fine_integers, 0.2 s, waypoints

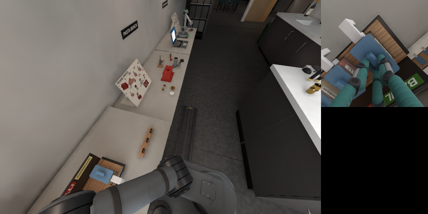R -238 500 166, 0 0 -100, -100 0 0, 22. Base. Camera 11 191 779, 59 17 -79, 29 -96 0
-23763,49988,16633,22184,-22226,25,2207,0,0,0

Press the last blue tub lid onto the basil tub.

-23634,50120,15765,22276,-22141,-76,1215,-13,2,0
